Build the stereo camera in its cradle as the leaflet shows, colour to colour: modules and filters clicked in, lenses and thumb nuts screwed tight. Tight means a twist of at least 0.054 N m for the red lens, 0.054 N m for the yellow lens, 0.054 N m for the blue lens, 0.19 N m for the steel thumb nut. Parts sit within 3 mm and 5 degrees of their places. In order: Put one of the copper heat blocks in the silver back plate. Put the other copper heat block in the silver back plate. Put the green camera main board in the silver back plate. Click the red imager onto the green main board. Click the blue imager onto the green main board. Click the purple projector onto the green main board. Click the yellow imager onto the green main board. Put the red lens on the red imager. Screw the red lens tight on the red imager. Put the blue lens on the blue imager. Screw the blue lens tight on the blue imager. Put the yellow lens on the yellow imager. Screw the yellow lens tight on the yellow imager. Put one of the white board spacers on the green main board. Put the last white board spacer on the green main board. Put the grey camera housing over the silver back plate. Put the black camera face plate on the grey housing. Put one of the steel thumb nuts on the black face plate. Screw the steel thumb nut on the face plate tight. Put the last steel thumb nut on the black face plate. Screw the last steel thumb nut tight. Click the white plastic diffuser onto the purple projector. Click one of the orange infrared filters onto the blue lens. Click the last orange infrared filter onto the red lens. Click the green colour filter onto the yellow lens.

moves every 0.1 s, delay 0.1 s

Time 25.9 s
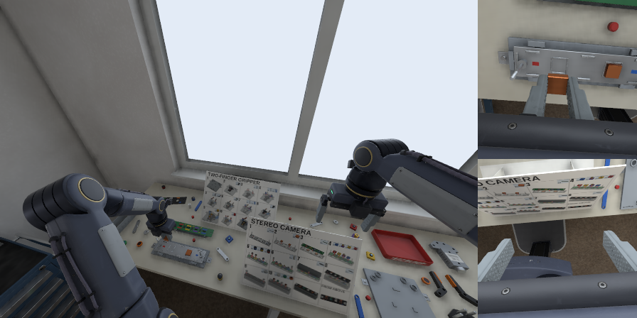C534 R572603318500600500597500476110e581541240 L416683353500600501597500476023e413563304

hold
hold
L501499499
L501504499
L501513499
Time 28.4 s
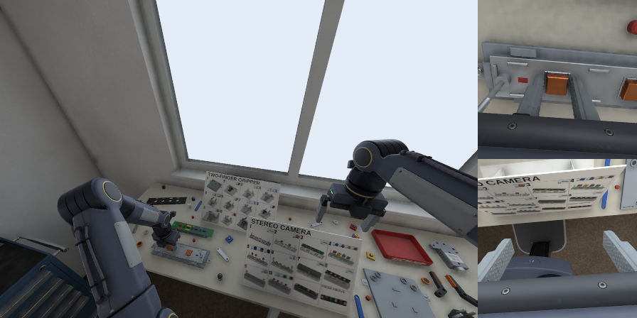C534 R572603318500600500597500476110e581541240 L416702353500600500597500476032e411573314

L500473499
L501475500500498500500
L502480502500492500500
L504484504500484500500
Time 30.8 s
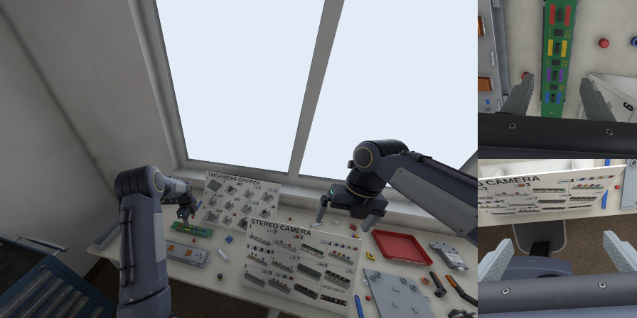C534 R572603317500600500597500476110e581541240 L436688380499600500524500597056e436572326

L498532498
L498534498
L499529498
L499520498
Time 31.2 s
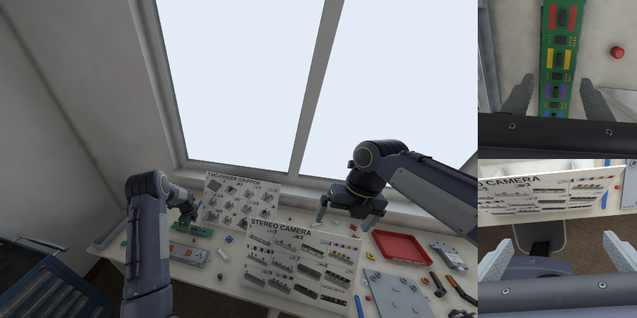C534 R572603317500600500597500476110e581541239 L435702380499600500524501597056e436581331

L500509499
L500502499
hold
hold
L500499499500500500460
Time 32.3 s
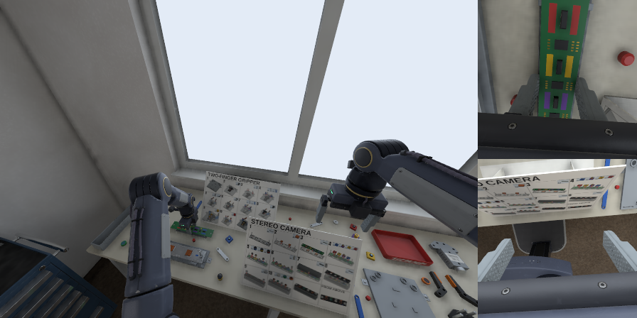C534 R572603317500600500597500476110e581541239 L435705380499600500524501597043e436583332

L500483499500500500490
L500472499
L500463499
L501464499
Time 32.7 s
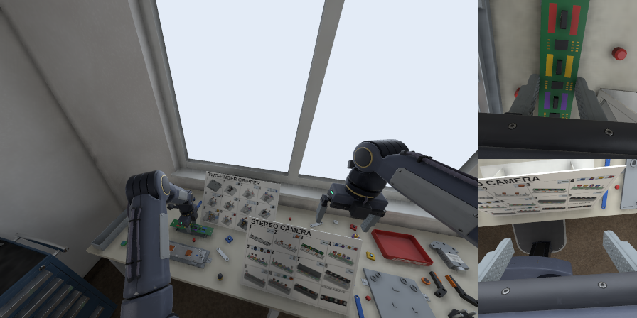C534 R572603317500600500597500476110e581541239 L435696380499600500524500597043e436576328

L501473499
L500484500
hold
hold
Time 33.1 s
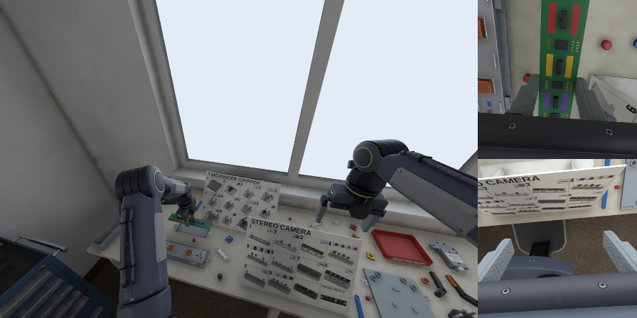C534 R572603318500600500597500476110e581541240 L435686380499600499524501597043e436571325

hold
L500499499
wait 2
L498493489
L495487478
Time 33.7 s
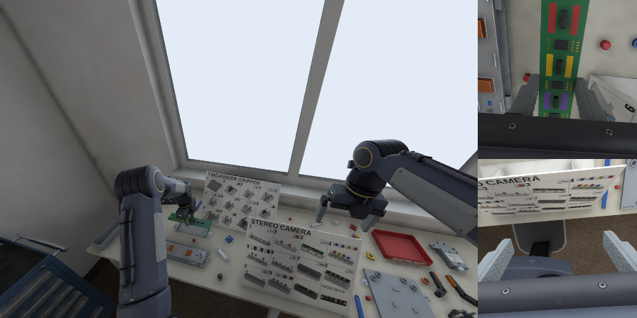C534 R572603317500600500597500476110e581541239 L435685378499600499524501597043e436570324

L493484471e491480479
L493485468
L495492473
L497499481
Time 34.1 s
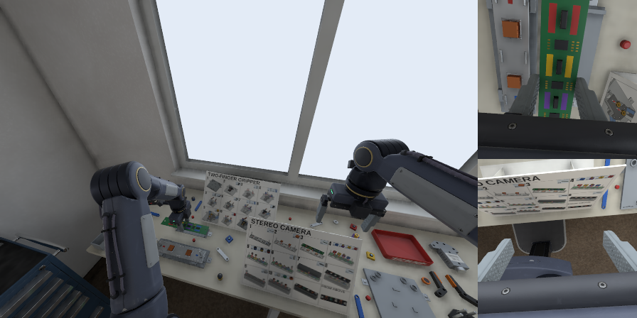C534 R572603318500600500597500476110e581541240 L432680366499600500524500597043e433561315

L498501490
hold
hold
hold
L498502490
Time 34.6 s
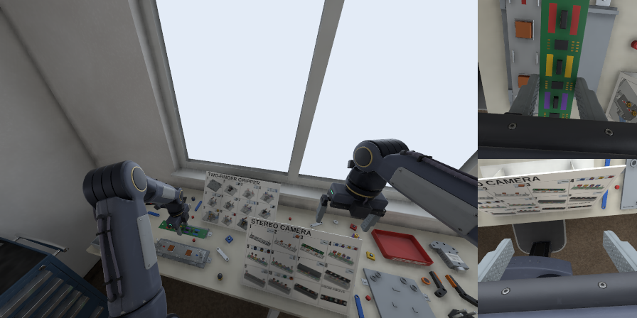C534 R572603318500600500597500476110e581541240 L431680364499600499524501597043e432561314

L495505479
L493507471
L492508468
L494509476
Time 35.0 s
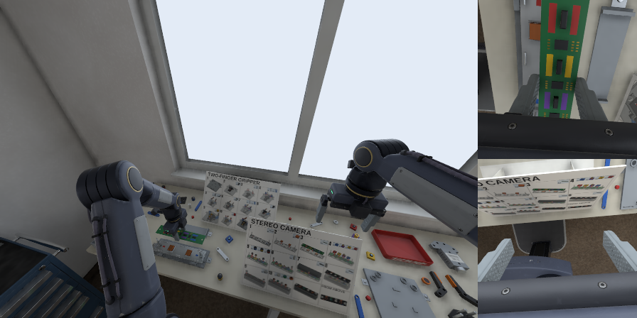C534 R572603318500600500597500476110e581541240 L429683355499600500524500597043e430559311

L497510487
L499509494
L500508497
hold
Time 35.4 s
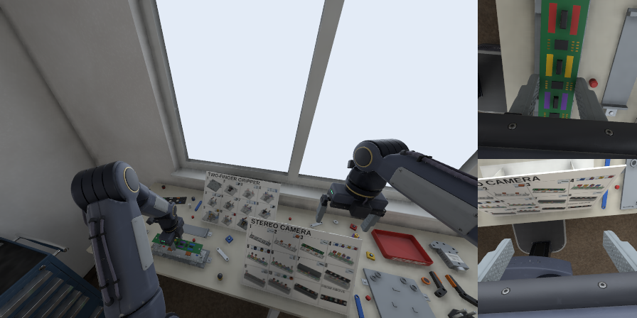C534 R572603318500600500597500476110e581541240 L427687350499600499524501597043e430560312

L500500499
hold
hold
L500508499
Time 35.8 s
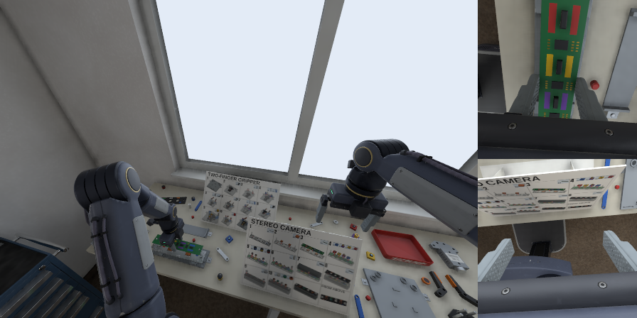C534 R572603318500600500597500476110e581541240 L427688349499600499524501597043e430560312

L500518499
L500524499
L500524499
L500518499
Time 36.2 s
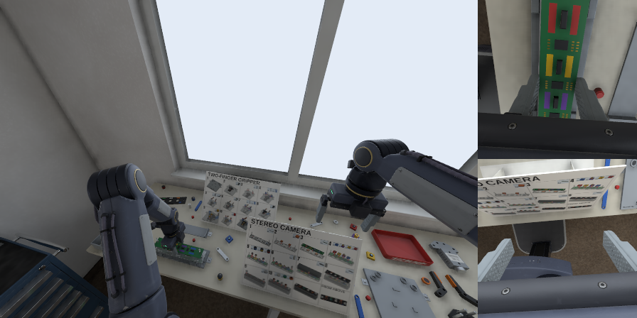C534 R572603318500600500597500476110e581541240 L427698349500600499524501597043e429567319

L500511499
L500504499
hold
hold
L501501499500500500514
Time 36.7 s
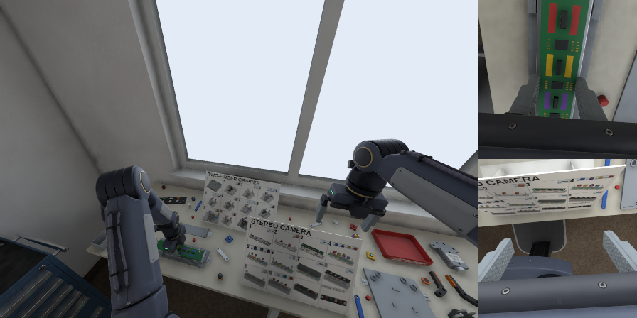C534 R572603318500600500597500476110e581541240 L427700350500600500524501597043e429569321

L501501499500500500509
hold
hold
hold
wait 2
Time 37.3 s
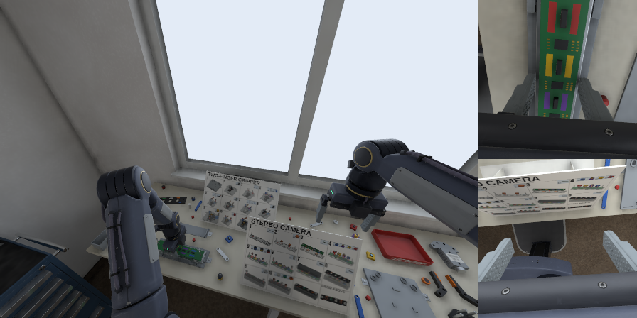C534 R572603318500600500597500476110e581541240 L428701349500600499524501597052e429569321

hold
L500487499
L500476499501500500500
L500471501501501500500
L499470503500503500500
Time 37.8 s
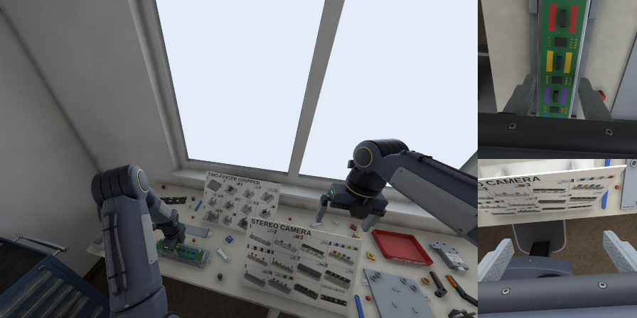C534 R572603318500600500597500476110e581541240 L427694350500600500525500597052e430563316

L497464510500509500500
L495459517500515499500e491485477
L492455523500520500500e490489480
L491453527500523500500
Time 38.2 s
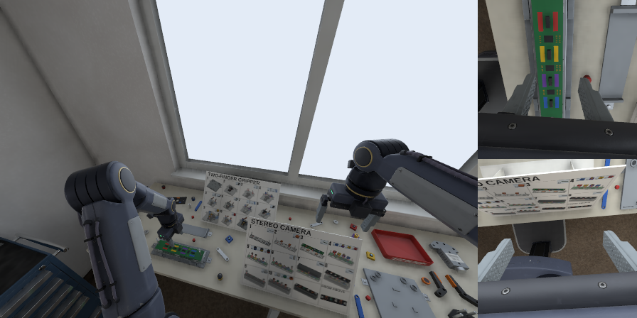C534 R572603318500600500597500476110e581541240 L426678356500600500541500591052e427556306

L492454528500524500500
L492456527500523500500
L493463523500520500500
L494470519500517500500
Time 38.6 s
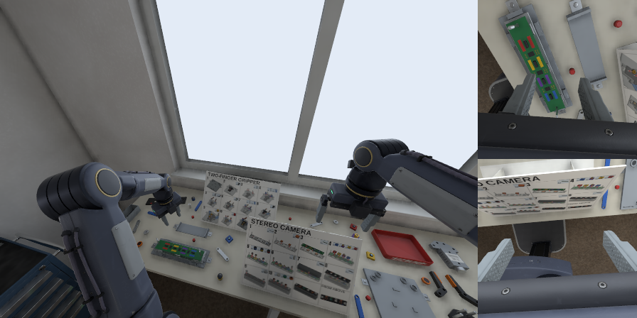C534 R572603318500600500597500476110e581541240 L422658368500600501570499572052e425555303

L495479513500512500500
L497487507500507500500
L499493503
hold
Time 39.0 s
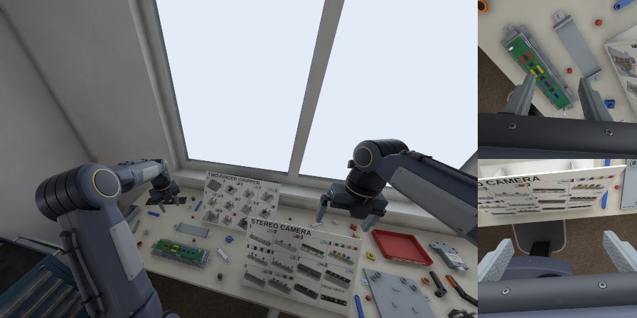C534 R572603318500600500597500476110e581541240 L420650373500600500581500559052e425555303

hold
hold
B500497498
B501488491
B503476482
